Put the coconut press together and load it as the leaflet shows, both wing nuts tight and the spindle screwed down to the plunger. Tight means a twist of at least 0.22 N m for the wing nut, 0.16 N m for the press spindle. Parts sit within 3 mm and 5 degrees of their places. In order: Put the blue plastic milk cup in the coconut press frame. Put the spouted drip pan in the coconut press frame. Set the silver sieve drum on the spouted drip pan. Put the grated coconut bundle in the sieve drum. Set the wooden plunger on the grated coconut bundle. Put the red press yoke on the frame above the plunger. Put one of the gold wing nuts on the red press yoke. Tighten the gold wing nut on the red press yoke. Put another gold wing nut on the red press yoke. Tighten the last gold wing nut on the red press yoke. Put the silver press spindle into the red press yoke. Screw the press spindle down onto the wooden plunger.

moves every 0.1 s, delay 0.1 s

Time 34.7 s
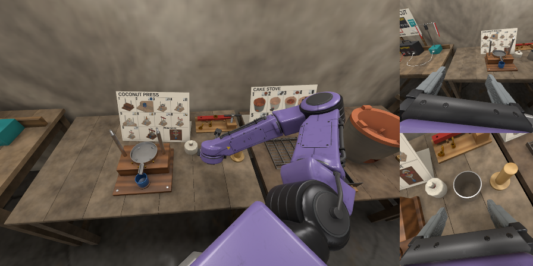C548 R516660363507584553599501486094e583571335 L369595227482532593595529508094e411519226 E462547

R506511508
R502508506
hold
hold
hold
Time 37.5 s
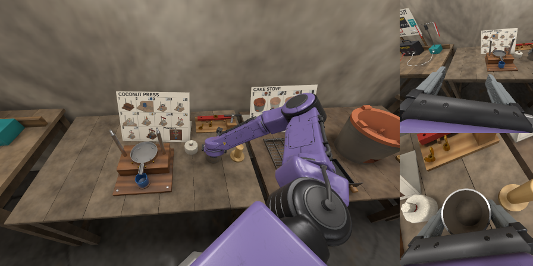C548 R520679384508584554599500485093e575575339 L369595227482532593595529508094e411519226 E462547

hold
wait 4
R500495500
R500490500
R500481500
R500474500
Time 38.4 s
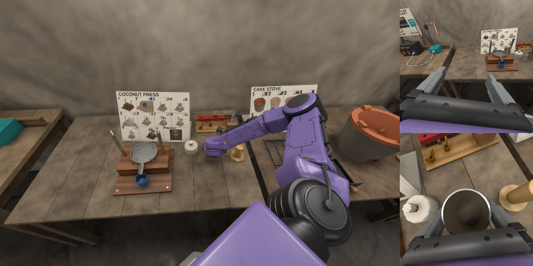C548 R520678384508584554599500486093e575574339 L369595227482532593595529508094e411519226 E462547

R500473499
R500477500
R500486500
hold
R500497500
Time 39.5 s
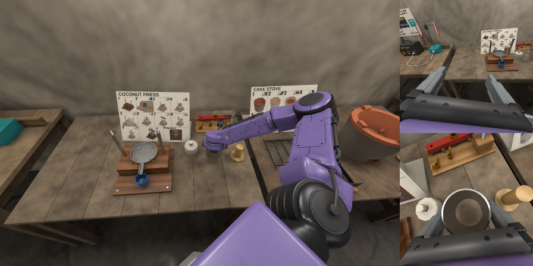C548 R520668384508584554599500486093e580572336 L369595227482532593595529508094e411519226 E462547

R469470478499493500500
R461463472499492500500
R456460469499491500500
R452462468500491500500
R448467468500490500500
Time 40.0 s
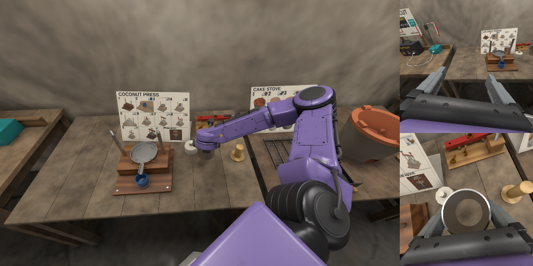C548 R507656375503584554600500495093e578568337 L369595227482532593595529508094e411519226 E462547

R444474469500490500500e461485513
R441481470500490500500
R437488471500490500500
R435493471500490501500
R433495471500490501500
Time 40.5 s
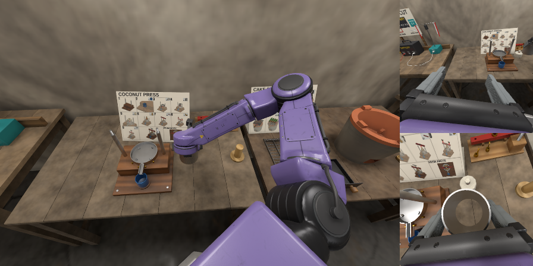C548 R484648363496584554600499508093e562562342 L369596227482532593595529509094e411519226 E462547

R432497472500490501500
R433497474500490501500
R434497479500490501500
R436497489500490501500
R439497501500490501500
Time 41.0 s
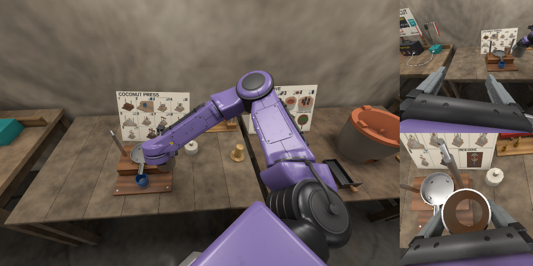C548 R458647354489584553598500521093e538561344 L369596227482532593595529509094e411519226 E462547

R442498517500490501500
R446498531501490501500
R450499541501490501500
R455500546501491501500
R465504544501493501500
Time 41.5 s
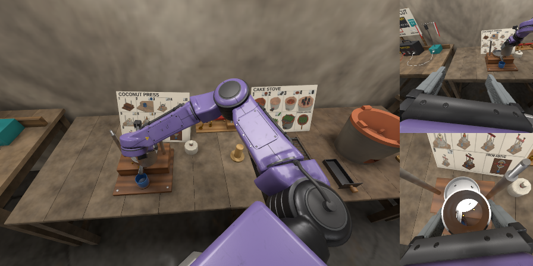C548 R436647362482584551594500534093e523565341 L369596227482532593595529509094e411519226 E462547

R476509538501495501500
R488511528
R495510519
hold
R501503505501500500500
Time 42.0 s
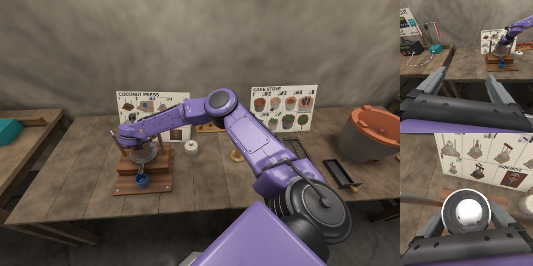C548 R428650374478584550592500540093e517571340 L369596227482532593595529508094e411519226 E462547

hold
hold
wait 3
R500504500
R499509501
R499513501
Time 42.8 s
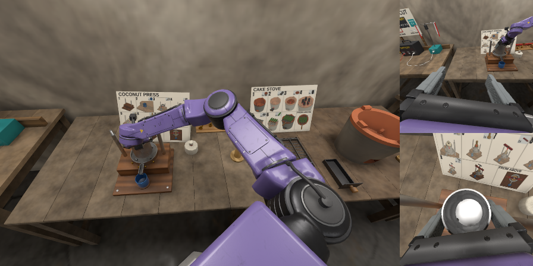C548 R428651375478584550592500539093e517572340 L369596227482532593595529508094e411519226 E462547

R500514501
R501514500
R501512499
R500509500
R500506500
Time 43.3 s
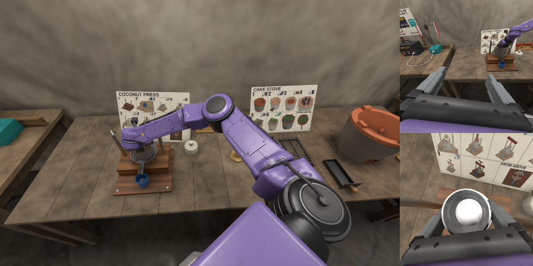C548 R428657375478584550592500539093e515575339 L369596227482532593595529508094e411519226 E462547

hold
hold
hold
R500501499500500500514
hold
R500499499
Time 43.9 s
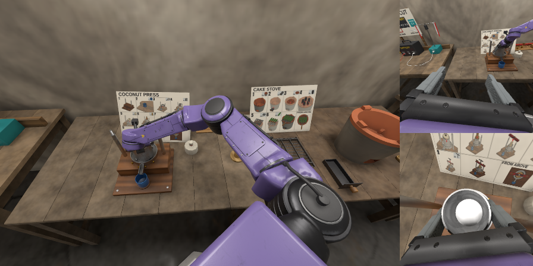C548 R427658375478584550592500539094e515576339 L369596227482532593595529508094e411519226 E462547

R500494500
R500486500
R501477500
R504470493
R509467481
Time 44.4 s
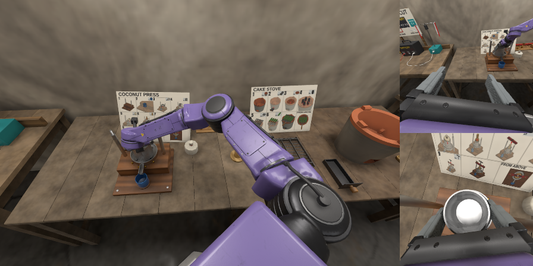C548 R427655375478584550592500539094e516575339 L369596227482532593595529508094e411519226 E462547

R518469466
R528474455499499499500
R540482452498499499500
R550491458497499498500
R558499473496499497466
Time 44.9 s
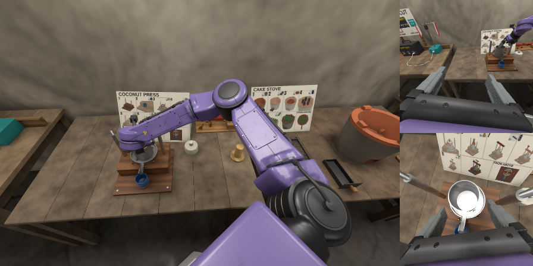C548 R435644363478584550592500540094e524564342 L369596227482532593595529508094e411519226 E462547

R562503493495499497500
R566506511494499497500
R567507524494499497500
R567509531495499497500
R565509535495498497500
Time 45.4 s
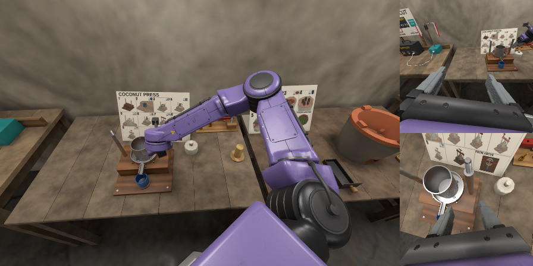C548 R458644360479587545591500542060e545561344 L369596227482532593595529508094e411519226 E462547

R561513538495498497500
R556517542495498498500
R549522545495499498500
R541526547496499498500
R532528545496499498500
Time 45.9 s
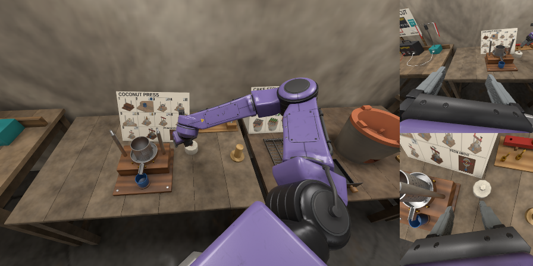C548 R482649375481590538590500544060e568565341 L369596227482532593595529508094e411519226 E462547

R523526538
R514523528
R507520518
R502516510500500499500
R499511506
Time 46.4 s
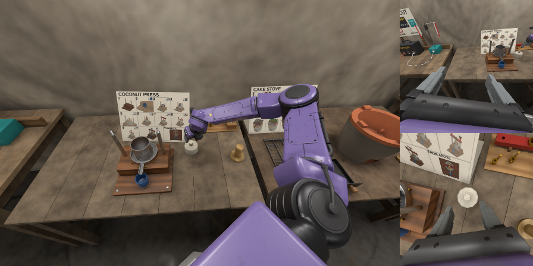C548 R491659389482592534589500545060e569569341 L369596227482532593595529508094e411519226 E462547

R498507503
hold
hold
hold
hold
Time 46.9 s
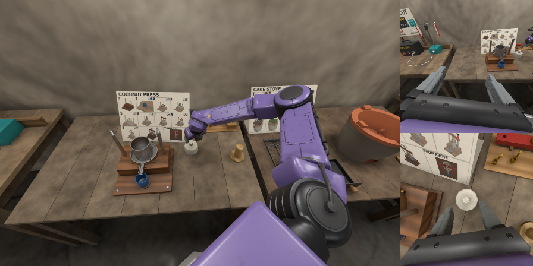C548 R491662390483592534589500545060e567570342 L369596227482532593595529508094e411519226 E462547

R499505502
R498510504
R495520508
R493527511500500501500
R493531512
R493531512
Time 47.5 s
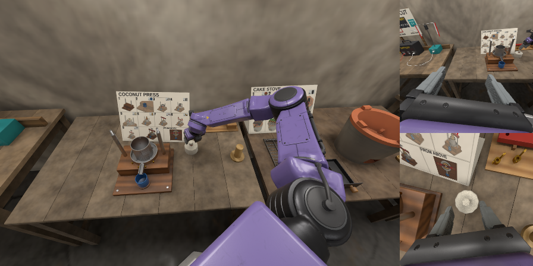C548 R489667392483592534589500545060e563572343 L369596227482532593595529508094e411519226 E462547

R494527510
R496522508
R497515506
hold
R499504502
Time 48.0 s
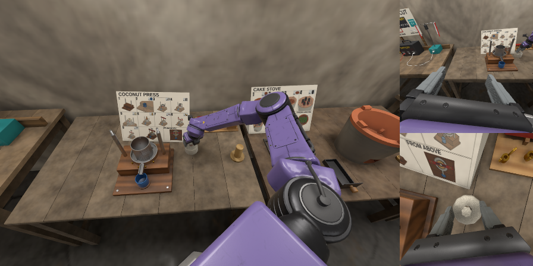C548 R487678396482592534589500545060e556577345 L369596227482532593595529508094e411519226 E462547

hold
hold
R500500500500500500460
R500500500500500500460
R500500500500500500461
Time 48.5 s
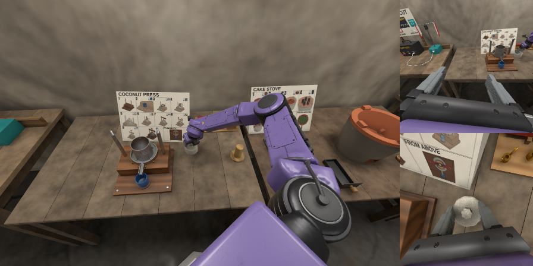C548 R487679397482592534589501545039e556578345 L369596227482532593595529508094e411519226 E462547

hold
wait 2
R500495500
R500490500
R500480500
R500474499
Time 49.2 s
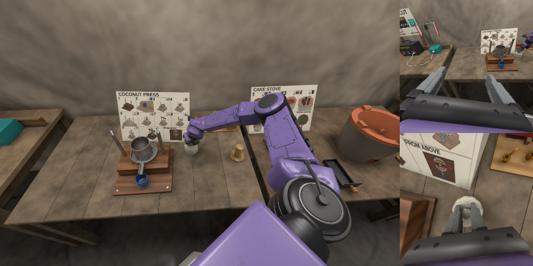C548 R487678397482592534589500545022e556578345 L369596227482532593595529508094e411519226 E462547

R501473499
R500478499
R500486500
R500493500
hold
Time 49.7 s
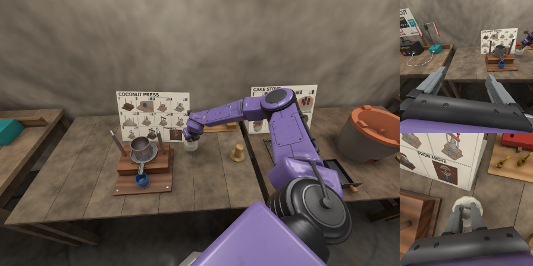C548 R487669397482592534589501545022e559574344 L369596227482532593595529508094e411519226 E462547

hold
hold
R498494495
R494488490
R489477479
R483467469
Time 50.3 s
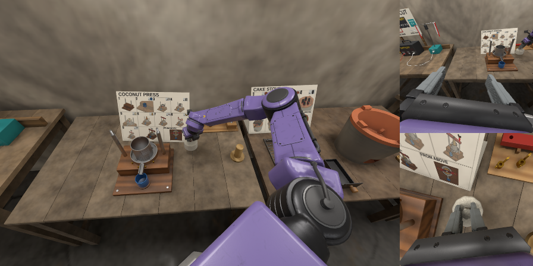C548 R487668395482592534589500545022e560573344 L369596227482532593595529508094e411519226 E462547

R479459460500499500500
R477454456
R476452453
R475451453
R472452454
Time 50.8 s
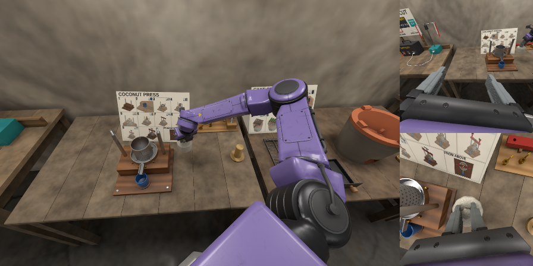C548 R479653381482592534589501546022e562565343 L369596227482532593595529508094e411519226 E462547

R469455456e485480499
R463459459
R457464463500499500500
R449469468
R443474473
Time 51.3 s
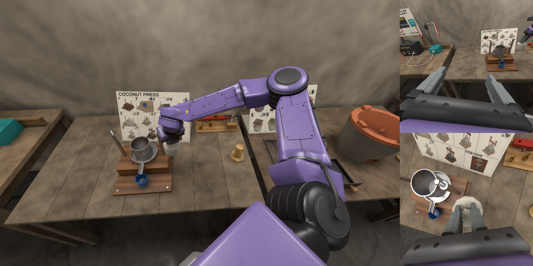C548 R466636365482592534589500546022e555557343 L369595227482532593595529508094e411519226 E462547

R440479481
R440484491500499500500
R444487507
R449491522
R455495538
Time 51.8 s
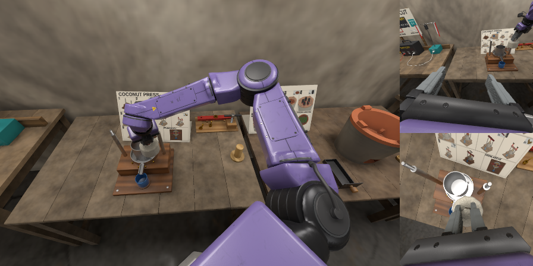C548 R443628359482592534588500547022e534553341 L369596227482532593595529509094e411519226 E462547

R460500545
R470507541
R480513530
R490515517
R497514509
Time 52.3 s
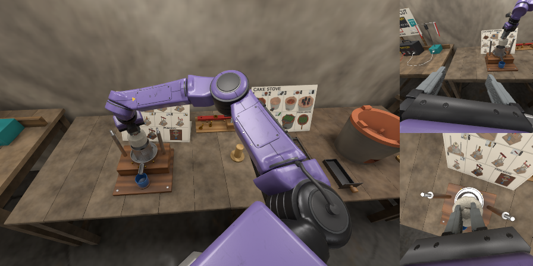C548 R429628373482593533588500547022e519559339 L369596227482532593595529509094e411519226 E462547

R500509504
R501505502500499500500
hold
hold
hold
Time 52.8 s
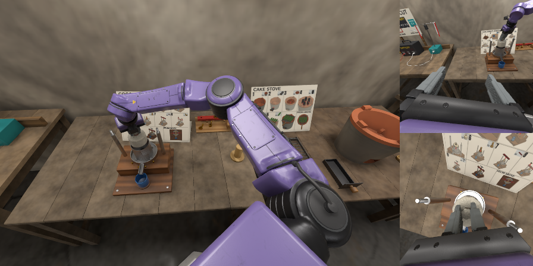C548 R427632375481592533588500548022e517562339 L369595227482532593595529508094e411519226 E462547

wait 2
R500507499
R500515499
R500526499
R500533500501500500500
R500537500
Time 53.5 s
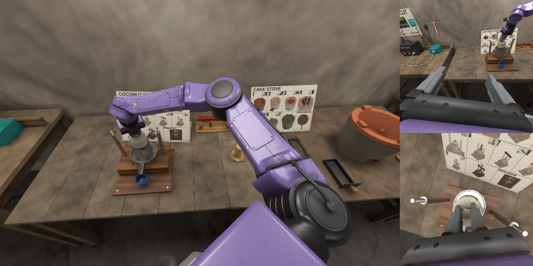C548 R427636375482592533588500548022e517563339 L369596227482532593595529508094e411519226 E462547

R500538500
R501538500
R501537499
R501532499
R500524499
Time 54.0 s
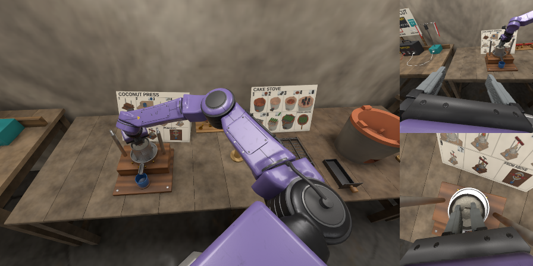C548 R427651375482592534588500548022e514571339 L369596227482532593595529508094e411519226 E462547

R500515500
R500509500
hold
hold
hold
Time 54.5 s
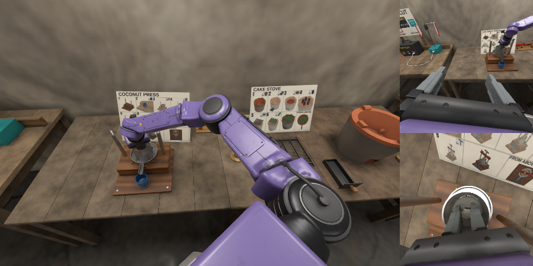C548 R427658375482592534588500548022e513575338 L369595227482532593595529508094e411519226 E462547

hold
R500502500500500500514
R500502499500500500508
hold
hold
R500496500
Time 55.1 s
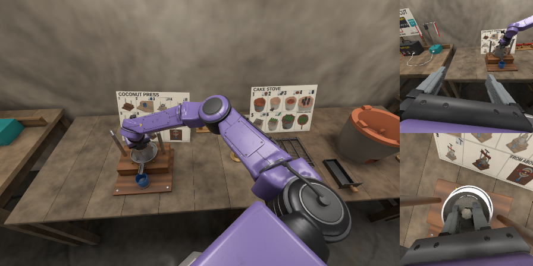C548 R427658375481592534588500548030e513575338 L369596227482532593595529508094e411519226 E462547

R501491500
R501480500
R501468499
R503456493
R507449482500501500500
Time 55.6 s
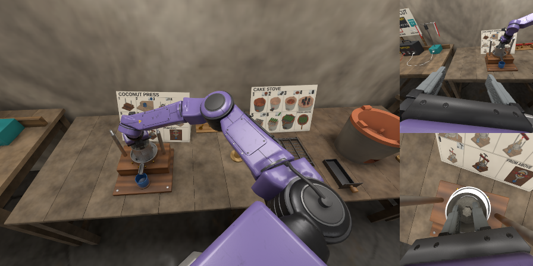C548 R428652375481592534588500548030e514573339 L369596227482532593595529508094e411519226 E462547

R514453469500503500500
R520465457501505499500
R532481458501507499500
R546494470502509499500
R560504487502509500500
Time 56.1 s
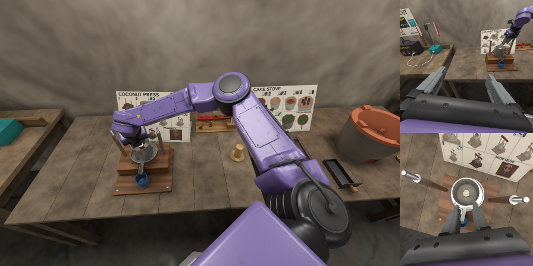C548 R434637362483592536590500543030e522560340 L369596227482532593595529508094e411519226 E462547

R570510500502510500500
R575512506502509500538
R577512508502509500500
R577513508502509500500
R577513508503509500500
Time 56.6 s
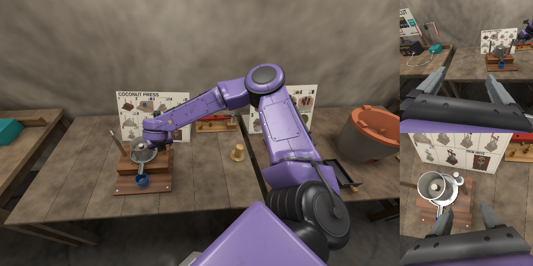C548 R461640362487590541595499532068e542556343 L369595227482532593595529508094e411519226 E462547

R577513509503510500500
R578513509503510500500
R578513509502510500500
R578513509502509500500
R577513509503509500500
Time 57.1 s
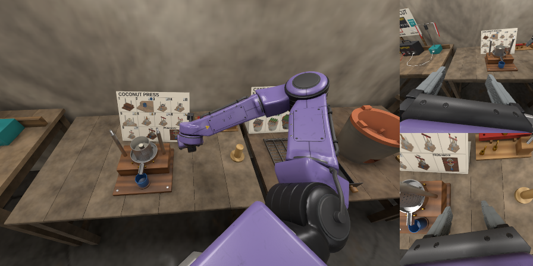C548 R491645365492588546598499520068e569559340 L369595227482532593595529508094e411519226 E462547

R577513508503509500500
R576514508503509500500
R575514507503509501500
R575514507503509501500e556573420
R576514507503510500500e544560417
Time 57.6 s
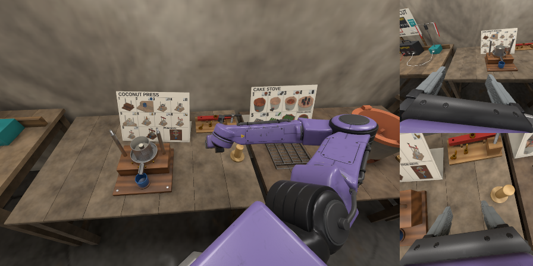C548 R521649369496587550600500509068e599578321 L369595227482532593595529508094e411519226 E462547

R578517509503510499500
R576522509503510499500
R566527509503509499500
R550528509
R532525509502504499500
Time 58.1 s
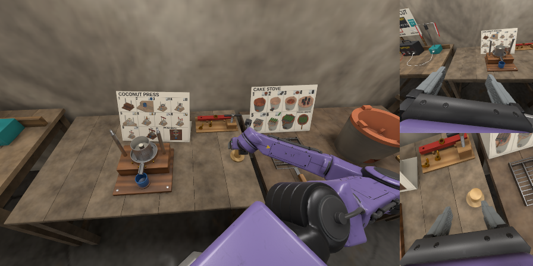C548 R548657372501585553600501497068e612597292 L369595227482532593595529508094e411518226 E462547

R517521510
R507516509
R502511507
R501507504
hold
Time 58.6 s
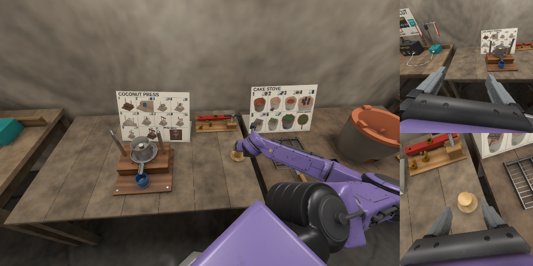C548 R555664375503584554600500494068e612599289 L369595227482532593595529508094e411518226 E462547

hold
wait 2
R500504503
R500509507
R499517514
R499523520
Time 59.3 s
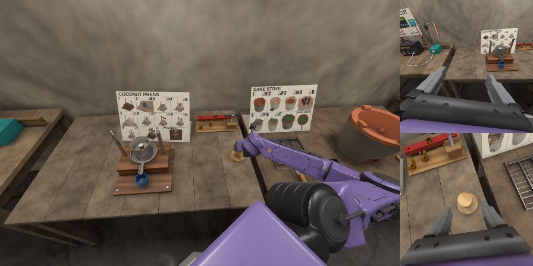C548 R555666376503584554600500494068e611599290 L369595227482532593595529508094e411518226 E462547

R500527522
R500527520
R500524517500500501500
R500520513
R501514509
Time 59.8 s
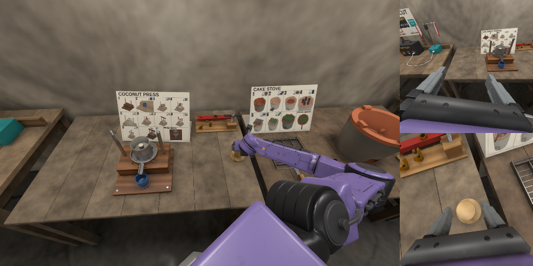C548 R554675384503584554600500494068e608600298 L369595227482532593595529508094e411518226 E462547

R501508505
hold
hold
hold
R499500500500500500460
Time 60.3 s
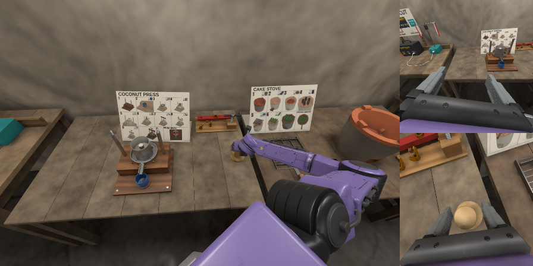C548 R555679386503584554600501494068e607601300 L369595227482532593595529508094e411518226 E462547

R499500500500500500460
R500500500500500500460
R500500500500500500490
R500500500500500500490
R500500500500500500490
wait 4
R500496500
R500491500
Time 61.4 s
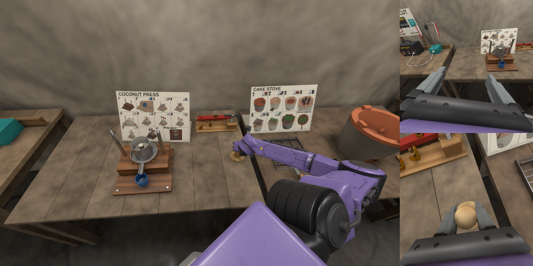C548 R555679386503584554600501494042e607601300 L369595227482532593595529508094e411518226 E462547

R500481500
R500474500
R500473500
R500478500
R500487500
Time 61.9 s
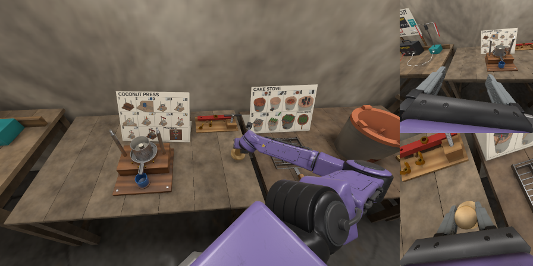C548 R555672386503584554600501494041e608599299 L369595227482532593595529508094e411518226 E462547

hold
hold
hold
R495494497
R487488494500499500500
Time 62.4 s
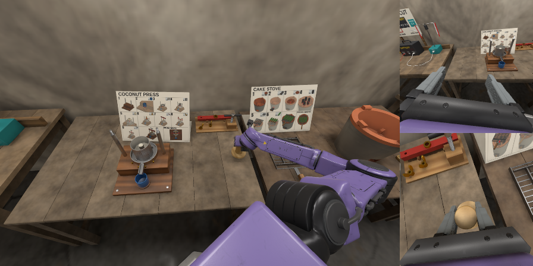C548 R555669386503584554600501494041e609598299 L369595227482532593595529508094e411518226 E462547

R474477488500497500500
R462467483499495500500
R452459479499494500500
R447455476499493500500
R444455475499493500500
